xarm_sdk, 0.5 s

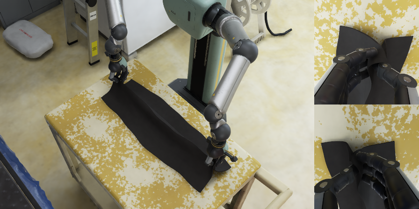R 543 -12 939, -5 0 -100, -100 -1 5, 4, tips 0 -21 144, 23 -8 143, 0 0 146, -23 -5 144. L 531 632 937, 0 1 -100, 100 1 0, 3, tips 0 17 144, 23 8 142, 0 -3 147, -23 2 144. Camera 1192 1030 2355, -38 -45 -81, -75 67 -1
right.set_servo_cartesian([543.4, -12.4, 939.1, 177.1, 0.2, -89.2])
right.set_gripper_position(25)
right.move_thumb(0.0, -20.9, 143.7)
right.move_index(23.0, -8.0, 142.8)
right.move_middle(0.0, 0.4, 146.2)
right.move_ring(-23.0, -5.5, 143.8)
left.set_servo_cartesian([531.5, 631.7, 936.9, -179.7, -0.7, 90.8])
left.set_gripper_position(17)
left.move_thumb(0.0, 17.5, 143.9)
left.move_index(23.0, 8.2, 142.1)
left.move_middle(0.0, -2.8, 146.8)
left.move_ring(-23.0, 2.2, 144.3)

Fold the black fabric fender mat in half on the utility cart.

right.set_servo_cartesian([576.1, -8.5, 1011.8, 177.9, -0.1, -89.4])
right.set_gripper_position(0)
right.move_thumb(0.0, -0.6, 134.9)
right.move_index(23.0, -12.3, 140.5)
right.move_middle(0.0, -12.1, 140.5)
right.move_ring(-23.0, -11.6, 140.3)
left.set_servo_cartesian([563.8, 637.7, 1010.1, -184.4, -1.4, 90.9])
left.set_gripper_position(0)
left.move_thumb(0.0, -3.5, 134.9)
left.move_index(23.0, 10.2, 140.8)
left.move_middle(0.0, 11.5, 140.6)
left.move_ring(-23.0, 8.4, 141.1)
